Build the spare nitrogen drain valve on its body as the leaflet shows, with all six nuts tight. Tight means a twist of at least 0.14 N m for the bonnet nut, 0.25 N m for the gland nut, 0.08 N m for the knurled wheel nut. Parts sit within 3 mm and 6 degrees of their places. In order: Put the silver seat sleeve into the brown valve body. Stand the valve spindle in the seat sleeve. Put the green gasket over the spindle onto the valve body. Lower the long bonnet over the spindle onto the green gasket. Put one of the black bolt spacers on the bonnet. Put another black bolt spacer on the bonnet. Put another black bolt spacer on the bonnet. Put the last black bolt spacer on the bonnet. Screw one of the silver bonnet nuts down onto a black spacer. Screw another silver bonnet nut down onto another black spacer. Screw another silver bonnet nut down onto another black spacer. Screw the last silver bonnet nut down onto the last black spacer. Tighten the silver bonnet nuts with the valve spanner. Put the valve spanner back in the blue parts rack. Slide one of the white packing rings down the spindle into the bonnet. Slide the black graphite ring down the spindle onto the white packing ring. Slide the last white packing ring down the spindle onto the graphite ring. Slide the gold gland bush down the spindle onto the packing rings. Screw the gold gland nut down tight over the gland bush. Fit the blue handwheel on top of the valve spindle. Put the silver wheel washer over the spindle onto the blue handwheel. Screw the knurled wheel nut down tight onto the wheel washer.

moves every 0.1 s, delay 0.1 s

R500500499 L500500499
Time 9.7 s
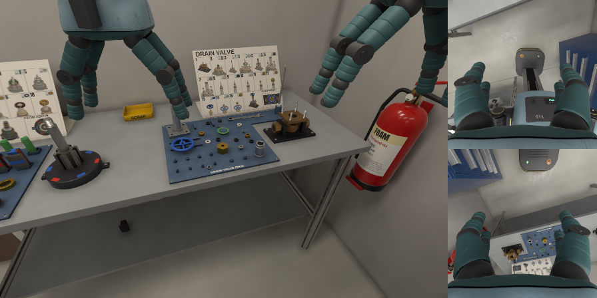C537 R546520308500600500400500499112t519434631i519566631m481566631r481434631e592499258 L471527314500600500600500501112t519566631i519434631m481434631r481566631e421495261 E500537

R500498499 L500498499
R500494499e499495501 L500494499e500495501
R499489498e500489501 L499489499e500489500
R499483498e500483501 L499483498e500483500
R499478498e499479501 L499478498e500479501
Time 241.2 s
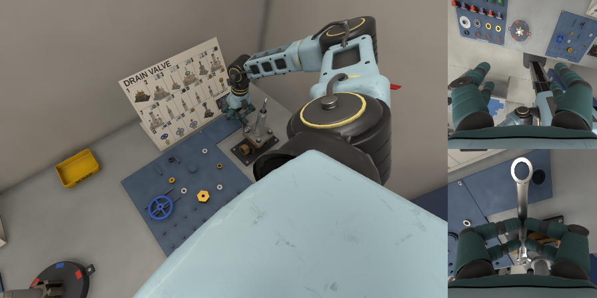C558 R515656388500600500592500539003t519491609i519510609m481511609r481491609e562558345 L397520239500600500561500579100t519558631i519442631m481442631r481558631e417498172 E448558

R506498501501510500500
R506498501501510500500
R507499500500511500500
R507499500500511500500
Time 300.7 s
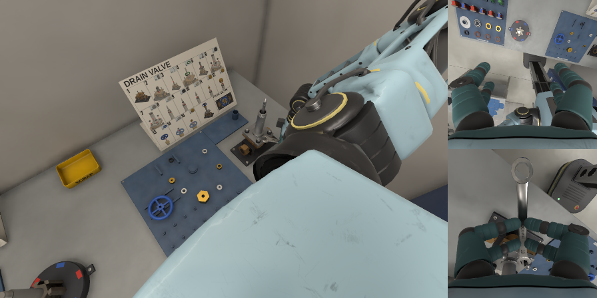C558 R557656356500600500473500404003t519491609i519510609m481510609r481490609e584535328 L397521239500600500561500579100t519558631i519442631m481442631r481558631e416499173 E448558

Ri498494495m498494496r498505496
Ri498494495m498494496r498505496
R501499499501499500500i498494495m498494496r498505496
R502499502501496500500i498494495m498494496r498505496
R503499504500493500500i498494495m498494496r498505496
R503499506500491500500i498494495m498494496r498505496
R503499507500490500500i498494495m498494496r498505496
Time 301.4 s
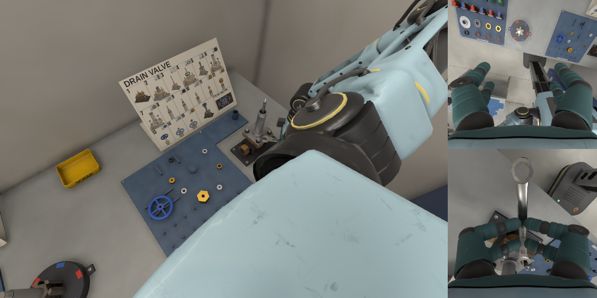C558 R557656357500600500480500402003t519491609i519510609m481510609r481490609e584535329 L397521239500600500561500579100t519558631i519442631m481442631r481558631e416499173 E448558

R501499506501492500500i498494495m498494496r498505496
R499499503i498494496m498494496r498505497
R498499501501498500500i498494496m498494496r498505497
R498499500500498500500i498494495m498494496r498505496
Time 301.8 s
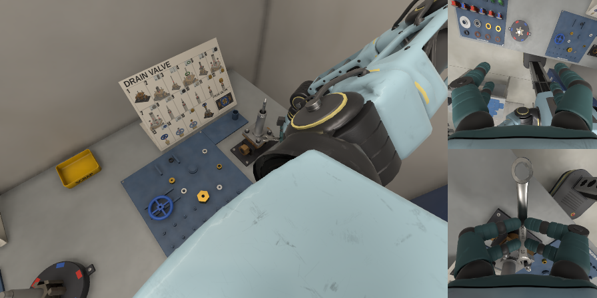C558 R557656359500600500487500401003t519491609i519510609m481510609r481490609e583536329 L397521239500600500561500579100t519558631i519442631m481442631r481558631e416499173 E448558

Ri498494496m498494496r498505496
Ri498494496m498494496r498505496
Ri498494495m498494496r498505496
Ri498494495m498494496r498505496
Ri498494495m498494496r498505496
Ri498494495m498494496r498505496
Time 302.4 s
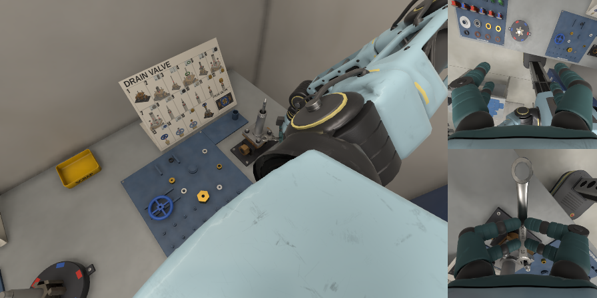C558 R557657359500600500489500401003t519491609i519510609m481510609r481490609e583536329 L397521239500600500561500579100t519558631i519442631m481442631r481558631e416499173 E448558

Ri498494496m498494496r498505496
Ri498494496m498494496r498505496
Ri498494496m498494496r498505497
Ri498494495m498494496r498505496
Ri498493495m498493496r498506496
R498499496500503500500t500506495i498491493m498491493r498509494
R497499495500505500500i498491492m498491493r498509493
R496499494500506500500i498490492m498490493r498509493
R496499496i498490493m498490493r498509493
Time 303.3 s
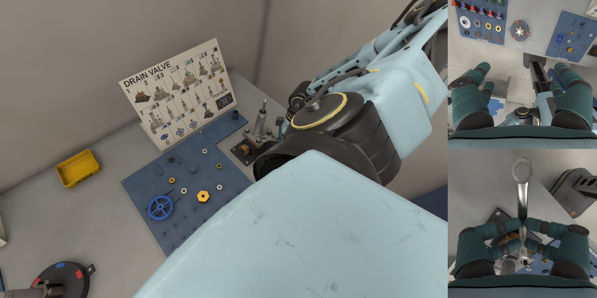C558 R556657359500600500484500401003t519491609i519510609m481510609r481490609e583536329 L397521239500600500561500579100t519558631i519442631m481442631r481558631e416499173 E448558

R496499497i498490493m498490493r498509493
R497499497i498490493m498490493r498509493
R497499497i498490492m498490492r498509493
R497499497i498490492m498490492r498509493
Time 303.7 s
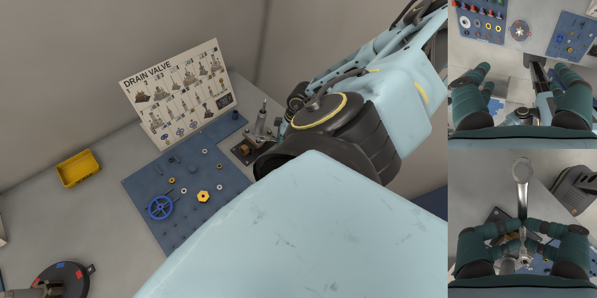C558 R555657358500600500483500401003t519491609i519510609m481510609r481490609e583536329 L397521239500600500561500579100t519558631i519442631m481442631r481558631e416499173 E448558

R497499497i498490492m498490492r498509493
R496499498i498491492m498490492r498509493
R495499498i498490492m498490492r498509493
R495499498i498490492m498490492r498509493
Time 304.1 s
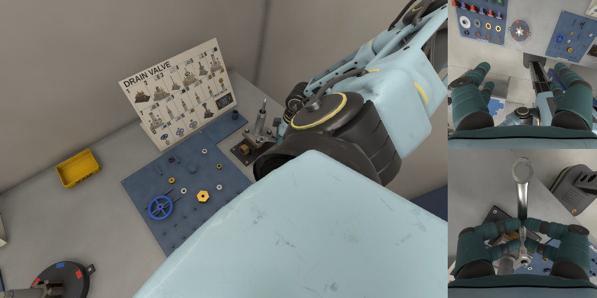C558 R554657357500600500483500401003t519491609i519510609m481510609r481490609e583536330 L397521239500600500561500579100t519558631i519442631m481442631r481558631e416499173 E448558

R495499499i498490492m498490492r498509493
R496499499i498491492m498490492r498509493
R496499498i498491492m498490492r498509493
Ri498491492m498490492r498509493
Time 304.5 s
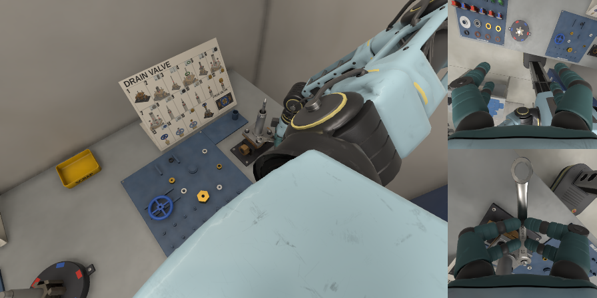C558 R552657357500600500483500401003t519491609i519510609m481510609r481490609e582537330 L397521239500600500561500579100t519558631i519442631m481442631r481558631e416499173 E448558

Ri498491492m498490492r498509493
R500499499i498491493m498490493r498509494
Ri498491493m498490493r498509494
Ri498491492m498490492r498509493
Rt500508494i498488491m498488490r498511491
R500499498500501500500t500509493i498486489m498486488r498514489e496496503
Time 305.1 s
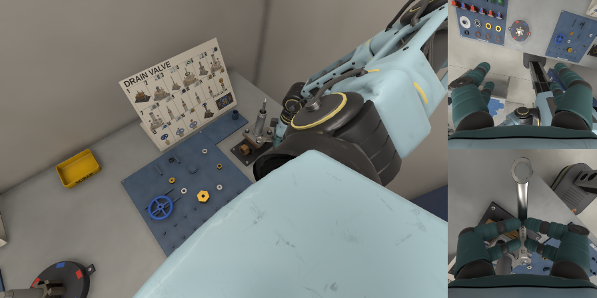C558 R552657357500600500483500401003t519491609i519510609m481510609r481490609e583537330 L397521239500600500561500579100t519558631i519442631m481442631r481558631e416499173 E448558

Ri498486488m498486487r498514488e490493508
Ri498486488m498485487r498514488e484488512
R500499499i498486488m498485487r498514488e482488513
Ri498486488m498485487r498514488e481489513
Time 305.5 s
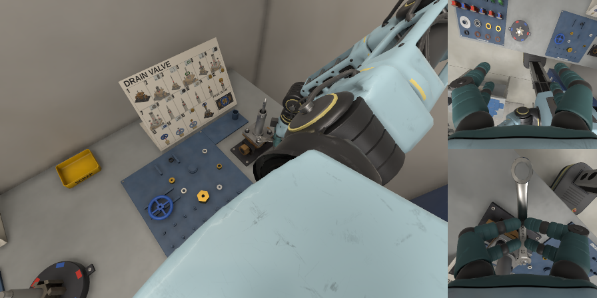C558 R552656357500600500482500402003t519491609i519510609m481510609r481490609e578533333 L397520239500600500561500579100t519558631i519442631m481442631r481558631e416499173 E448558

Ri498486488m498485487r498514488e480489513
Ri498486488m498485487r498514488e479490513
Ri498486488m498485487r498514488e478490513
Ri498486488m498485487r498514488e476491513
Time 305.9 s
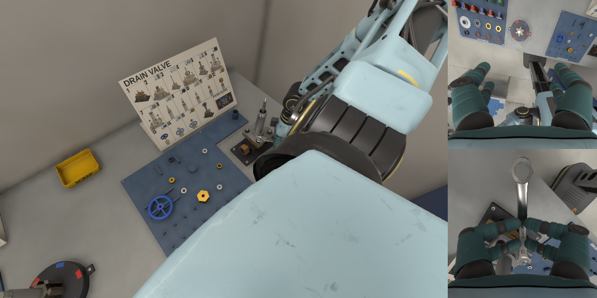C558 R552656357500600500482500402003t519491609i519510609m481510609r481490609e571529338 L397520239500600500561500579100t519558631i519442631m481442631r481558631e417498173 E448558

Ri498486488m498485487r498514488e473491513
Ri498486488m498485487r498514488e471492513
Ri498486488m498485487r498514488e471493512
Ri498486488m498485487r498514488e472495511
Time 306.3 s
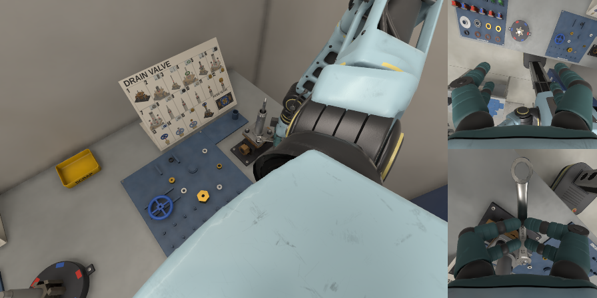C558 R552656357500600500482500402003t519491609i519510609m481510609r481490609e561526343 L397520239500600500561500579100t519558631i519442631m481442631r481558631e417498173 E448558

Ri498486488m498485487r498514488e478497508
Ri498486488m498485487r498514488
Ri498486488m498485487r498514488e488500504
Ri498486488m498485487r498514488
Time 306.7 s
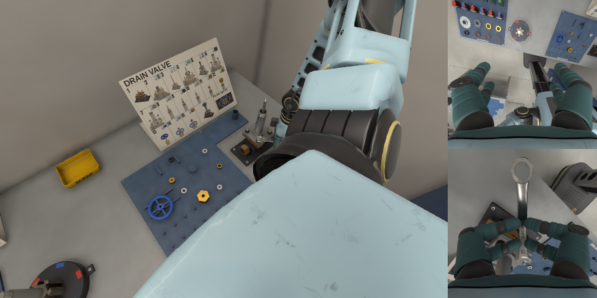C558 R552656357500600500482500402003t519491609i519510609m481510609r481490609e555526345 L397520239500600500561500579100t519558631i519442631m481442631r481558631e417498173 E448558

Ri498486488m498485487r498514488
Ri498486488m498485487r498514488e493500502
Ri498486488m498485487r498514488
Ri498486488m498485487r498514488
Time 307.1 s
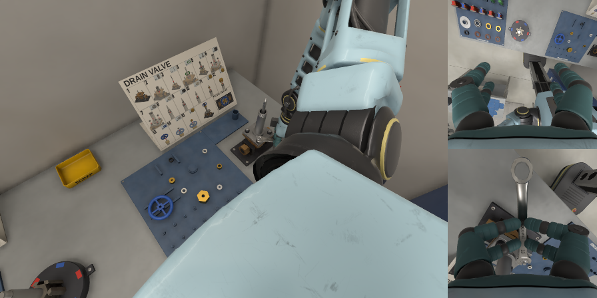C558 R552656357500600500482500402003t519491609i519510609m481510609r481490609e552525346 L397520239500600500561500579100t519558631i519442631m481442631r481558631e417498173 E448558

Ri498486488m498485487r498514488e495500501
R501499499500501500500i498486488m498485487r498514488
R500499498500502500500i498486488m498485487r498514488
R500499496501504500500i498486488m498485487r498514488
